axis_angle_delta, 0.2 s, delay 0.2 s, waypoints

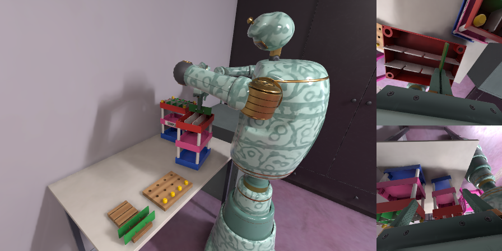R 398 -371 303, -1 50 -87, -100 -2 0, 110. L 391 -119 325, 0 0 -100, 2 -100 0, 2. Base. Camera 4 827 679, 39 -82 -42, -89 -45 4

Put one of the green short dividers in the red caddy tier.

right position: 0.0 0.1 0.0; rotation: 0.78 0.15 0.61 0.2
left position: 0.0 0.0 -0.4; rotation: 0.83 0.35 -0.43 0.2; gripper: 0.0
base: 0.0 0.0 0.0
